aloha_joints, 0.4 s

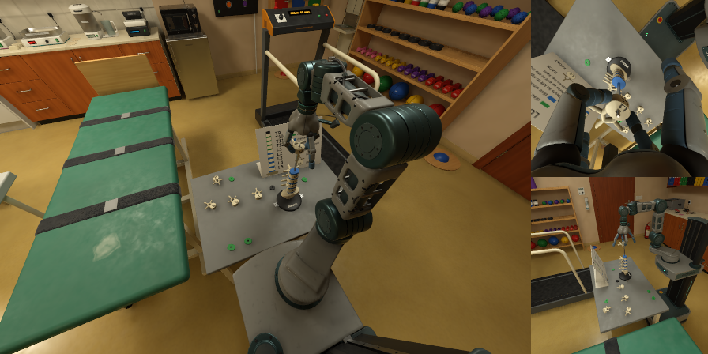R joints 62 -56 -5 105 0 80 -95, 439 -176 393, 0 0 -100, 2 100 0, 36, tips 0 -29 157, 97 0 156, 0 26 157, -97 0 156. Torso joints 593. Base. Head -22 52. Camera 10 135 858, 58 -23 -78, -37 -93 0
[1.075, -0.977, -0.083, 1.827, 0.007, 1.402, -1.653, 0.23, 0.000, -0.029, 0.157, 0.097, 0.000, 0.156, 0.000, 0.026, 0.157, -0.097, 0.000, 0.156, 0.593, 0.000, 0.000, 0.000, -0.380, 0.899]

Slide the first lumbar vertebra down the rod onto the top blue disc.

[1.083, -0.989, -0.063, 1.908, 0.005, 1.302, -1.647, 0.14, 0.000, -0.019, 0.152, 0.097, 0.000, 0.156, 0.000, 0.009, 0.149, -0.098, 0.000, 0.156, 0.592, 0.000, 0.000, 0.000, -0.379, 0.899]
